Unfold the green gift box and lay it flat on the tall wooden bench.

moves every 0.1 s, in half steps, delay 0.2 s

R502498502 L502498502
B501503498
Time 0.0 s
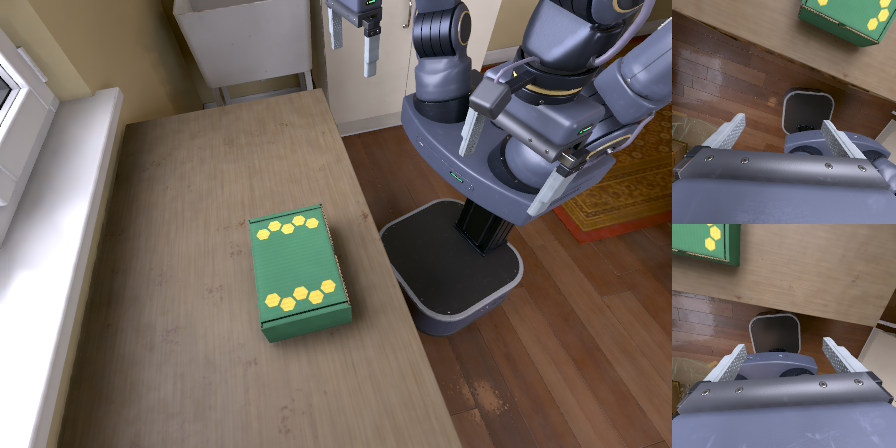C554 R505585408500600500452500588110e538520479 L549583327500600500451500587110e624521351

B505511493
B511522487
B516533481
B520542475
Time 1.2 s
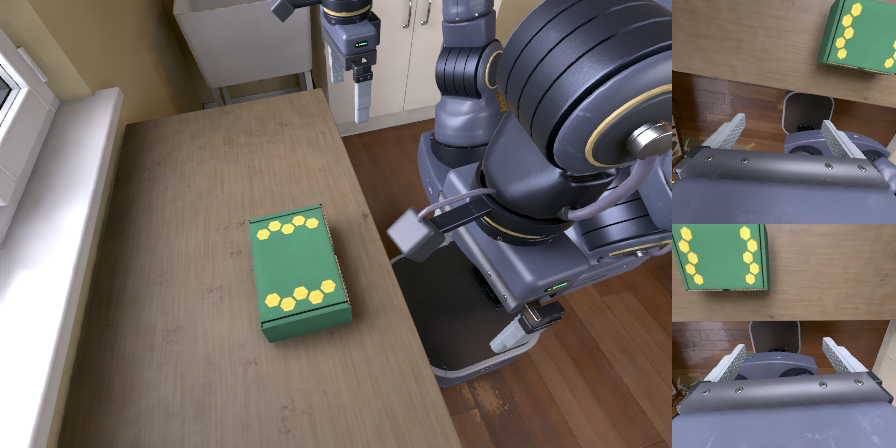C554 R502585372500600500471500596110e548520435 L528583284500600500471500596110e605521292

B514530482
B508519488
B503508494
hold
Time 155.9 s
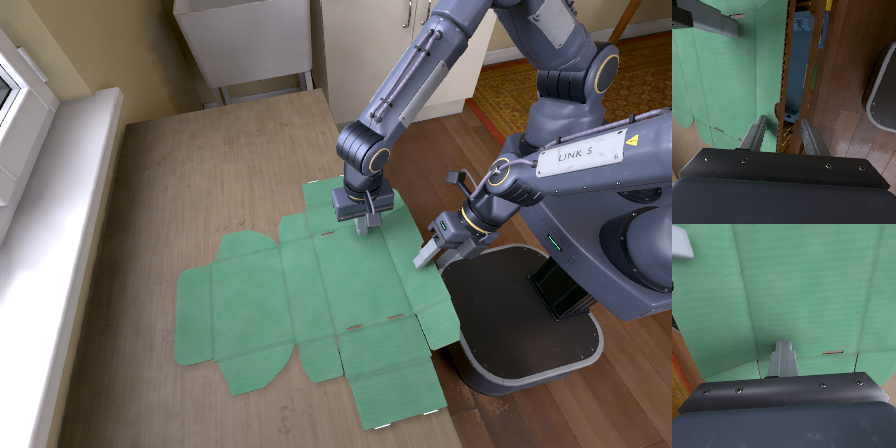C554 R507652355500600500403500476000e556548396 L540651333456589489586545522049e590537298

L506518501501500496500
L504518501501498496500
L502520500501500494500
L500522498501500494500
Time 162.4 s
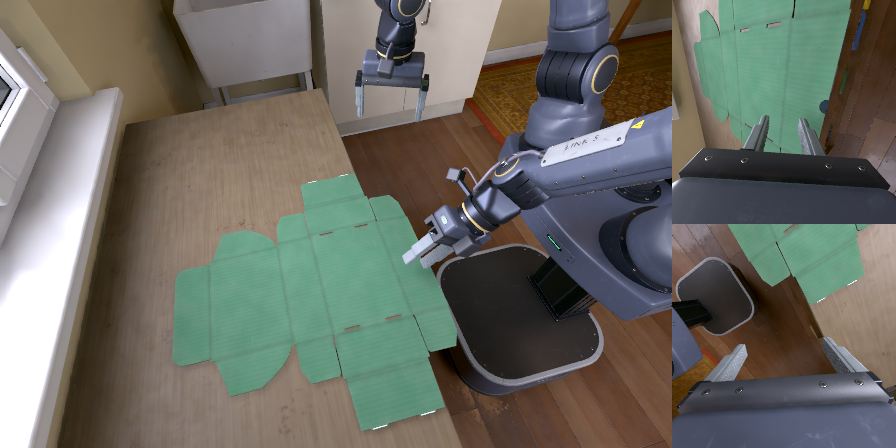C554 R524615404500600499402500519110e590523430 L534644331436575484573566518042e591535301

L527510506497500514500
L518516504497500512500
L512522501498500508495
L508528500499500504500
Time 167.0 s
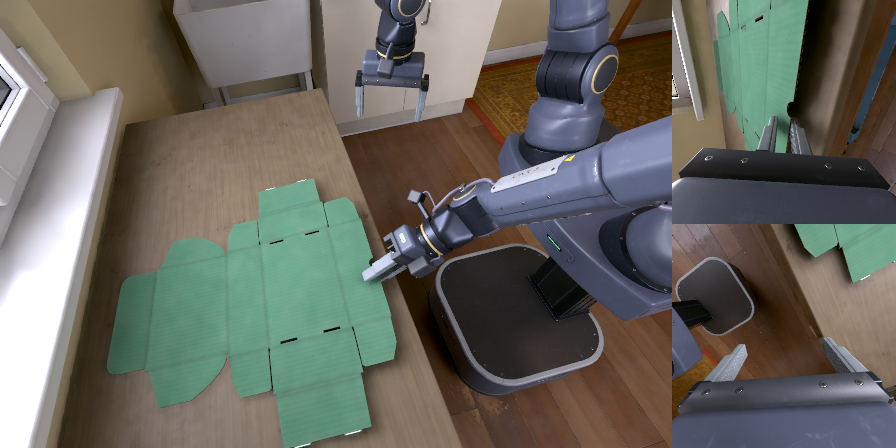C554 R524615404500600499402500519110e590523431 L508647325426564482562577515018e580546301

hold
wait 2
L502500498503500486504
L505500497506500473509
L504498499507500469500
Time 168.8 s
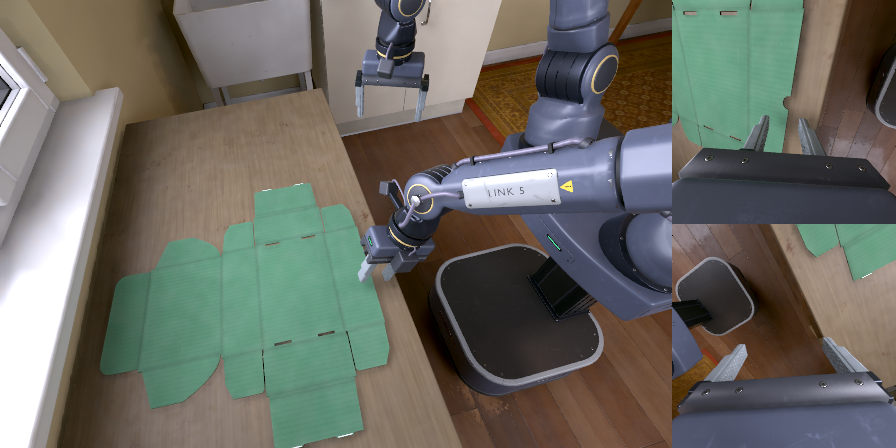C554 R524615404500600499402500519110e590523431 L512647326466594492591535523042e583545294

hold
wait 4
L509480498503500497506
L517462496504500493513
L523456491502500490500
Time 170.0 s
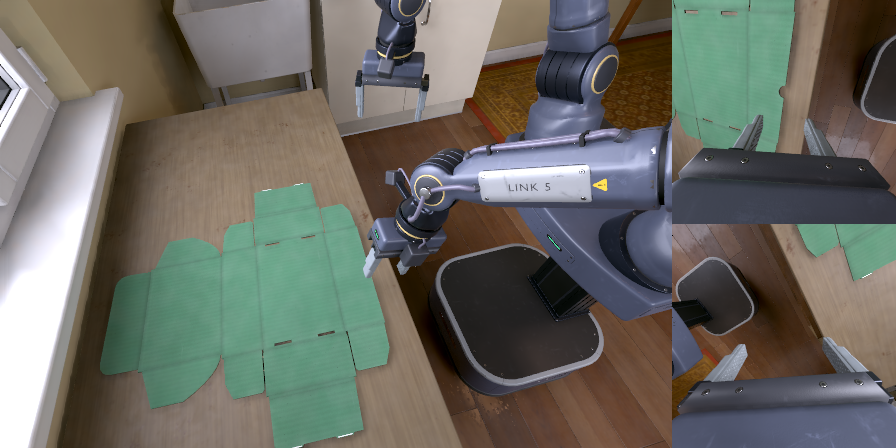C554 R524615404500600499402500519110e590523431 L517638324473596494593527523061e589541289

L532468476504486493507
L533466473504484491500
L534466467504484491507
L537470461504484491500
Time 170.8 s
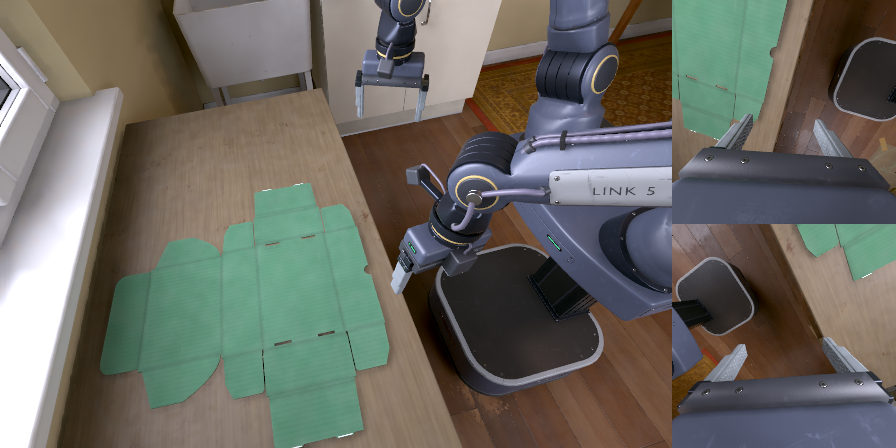C554 R524615404500600499402500519110e590523430 L532624311487599496590513541089e605533282

L553472438504482491507
L552472432504484491500
L553476428504484491507
L558480427502484490500
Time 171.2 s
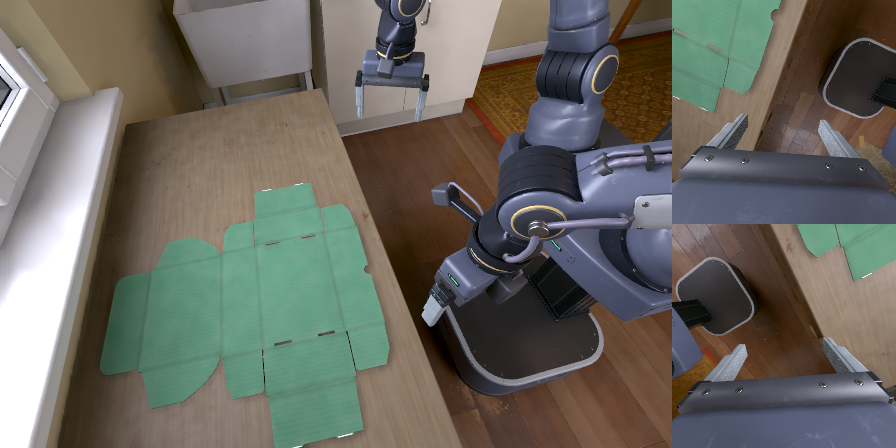C554 R524615404500600499402500519110e590523430 L543619297493600498584507553103e618529279

L557484429502486492500
R502498500 L537490455501490494500
L513496487
L502500500500500500500
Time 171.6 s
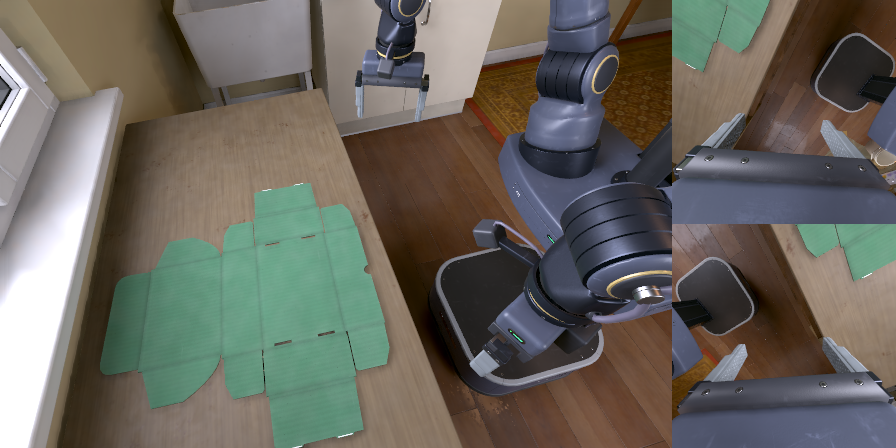C554 R524615404500600499402500519110e590523430 L554615282499600500578501562110e627527279

hold
L502498500
hold
hold
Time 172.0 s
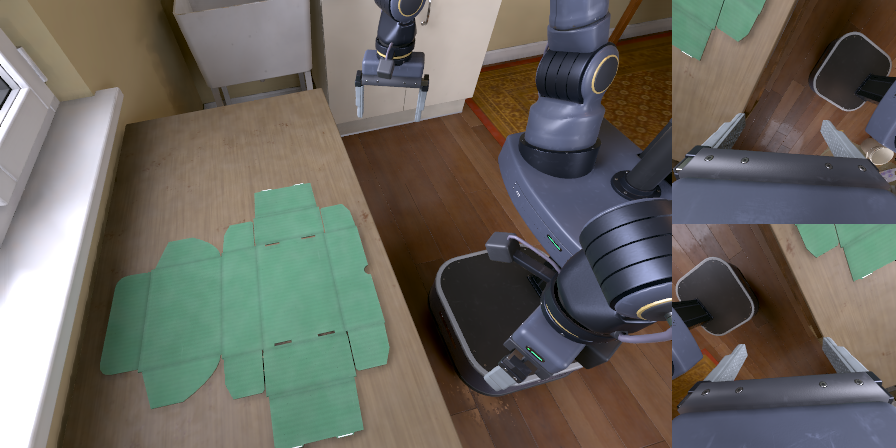C554 R524615404500600500402500519110e590523430 L555615282500600501578500563110e627527279

hold
hold
hold
hold
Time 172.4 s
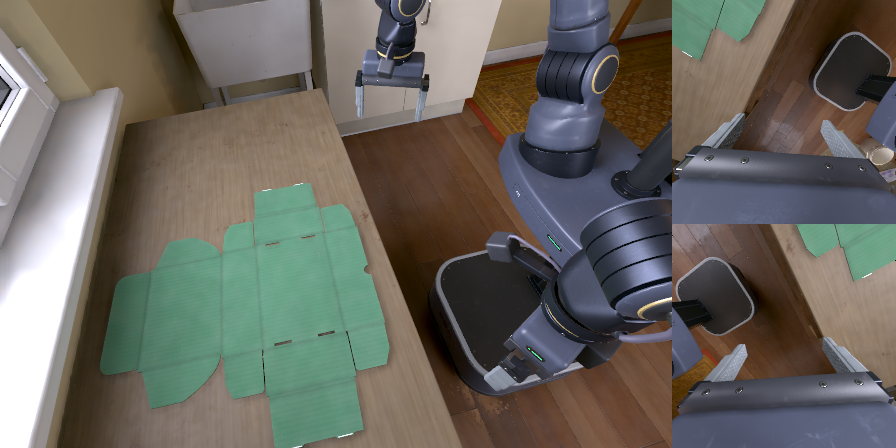C554 R524615404500600500402500519110e590523430 L555615282500600500578500563110e627527279

hold
hold
hold
hold
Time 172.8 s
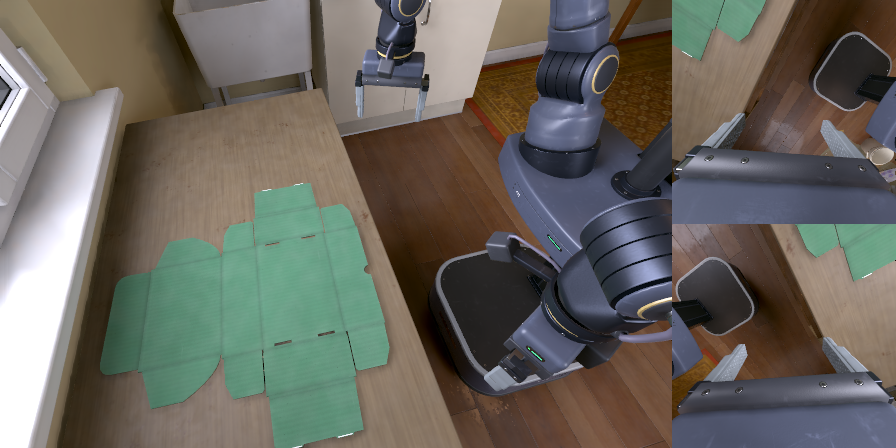C554 R524615404500600500402500519110e590523430 L555615282500600500578500563110e627527279

done
